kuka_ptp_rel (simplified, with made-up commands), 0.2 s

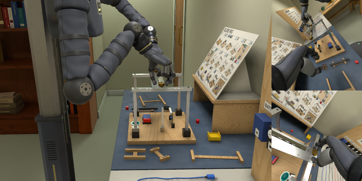R joints -1 19 -39 138 -15 -101 45, 361 -117 1077, -1 -1 -100, 99 -13 0, 31, tips 15 24 124, 24 69 125, 6 70 125, -10 40 66, -22 39 59. L joints 81 77 -122 112 131 -31 -88, 358 262 1042, 2 -14 -99, -14 98 -14, 33, tips 15 -23 124, 23 -70 125, 6 -71 125, -10 -40 66, -22 -39 59. Torso joints 933. Base. Camera 251 -1112 1362, 1 95 -30, 100 -2 -2

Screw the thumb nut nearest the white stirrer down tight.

R: PTP_REL {A1 0.82, A2 7.63, A3 2.93, A4 1.06, A5 15.18, A6 9.46, A7 -9.99}
R: GRIP(30.6)
L: PTP_REL {A1 -0.09, A2 0.11, A3 0.06, A4 -0.08, A5 0.20, A6 -0.10, A7 -0.30}
